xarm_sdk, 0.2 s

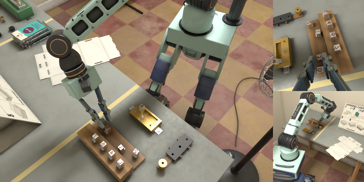R 612 -120 880, 14 47 -87, 95 -30 -1, 21. Base. Camera 918 164 1557, -54 -28 -79, -46 89 0
arm.set_servo_cartesian([611.8, -119.5, 880.4, -179.5, -29.3, 72.1])
arm.set_gripper_position(129)
base.move(0.0, 0.0, 0.0)

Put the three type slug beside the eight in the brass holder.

arm.set_servo_cartesian([614.4, -113.7, 871.4, -179.5, -29.3, 72.1])
arm.set_gripper_position(167)
base.move(0.2, 0.0, 0.0)
